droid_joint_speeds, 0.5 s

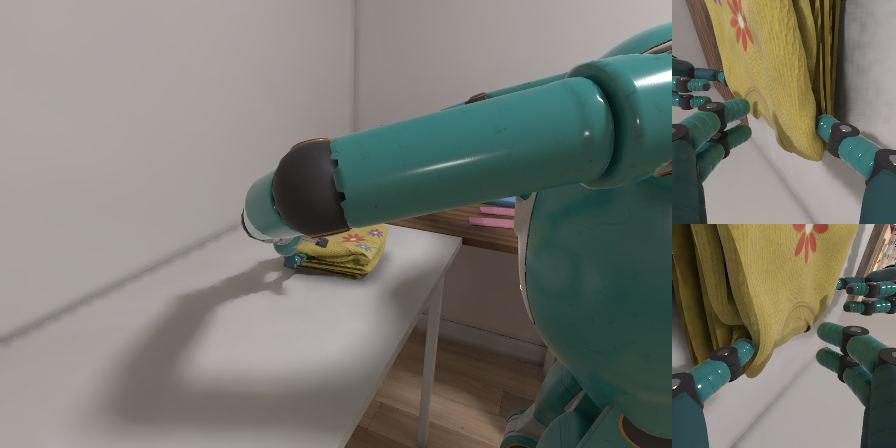R joints 71 48 -79 53 -26 59 67, 584 -147 875, 9 83 -55, -22 55 81, 50, tips 0 -33 145, 12 34 146, -12 34 146. L joints 75 43 -86 72 -29 30 86, 561 12 863, 17 -82 -55, 10 57 -82, 51, tips 0 34 145, 12 -35 146, -12 -34 146. Torso joints 486. Base. Camera 117 694 1229, 44 -82 -37, -88 -48 -1

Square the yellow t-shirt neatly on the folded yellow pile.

[0.02, -0.06, -0.03, -0.07, -0.04, -0.01, 0.01, 0.82, 0.000, 0.031, -0.001, 0.000, -0.035, -0.001, 0.000, -0.034, -0.001, 0.09, -0.03, -0.13, 0.02, -0.05, -0.08, 0.12, 0.76, 0.000, -0.025, -0.002, 0.000, 0.022, -0.002, 0.000, 0.022, -0.002, 0.000, 0.000, 0.000, 0.000]
